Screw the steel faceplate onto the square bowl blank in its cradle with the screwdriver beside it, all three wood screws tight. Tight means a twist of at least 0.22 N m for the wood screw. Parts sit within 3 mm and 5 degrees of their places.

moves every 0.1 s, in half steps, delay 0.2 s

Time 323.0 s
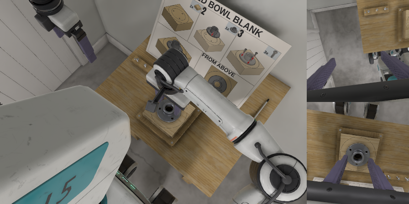C571 R502686313500600500425500566058e551624257 L433655351500600500576500435128e364597324

R516496491 L524504503500496500492
R535492480 L551510503500490500477
R556490472 L576518502500484500500
R568488471 L588526503500480500463e576468524
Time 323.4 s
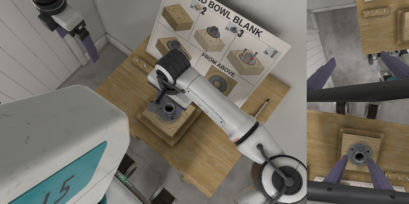C571 R505685311500600500425500566058e554624254 L438656352500600500578500437128e369593325

R573486475e537492452 L588534503502480499500e574494541
R576488480 L586542503500480497460e566514551
R576492480 L578546506500480497500e562524552
R578498481499500498503 L572550508500480497500e559526544
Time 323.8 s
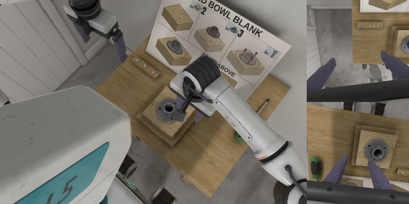C571 R521682306499600500425499566058e562623243 L457664352499600500587501450128e386590332

R580502485 L566552507500480497460e555528539
R579502487 L562552505500478497460e554534538
R579504490 L558554505502478499467e552538534
R578506496 L555556505502480499473e551532527
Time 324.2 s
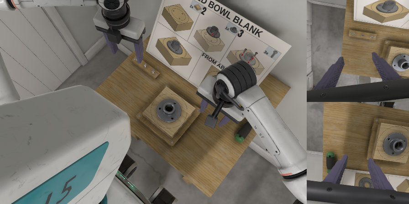C571 R539682302500600500425500566060e568624233 L472675353499600500593501464059e399596342

R579510500 L550556504500480497500
R582516501500500500503 L541558502500480497500
R583520502 L533566506502488499497
R580520505 L529570506500496500496
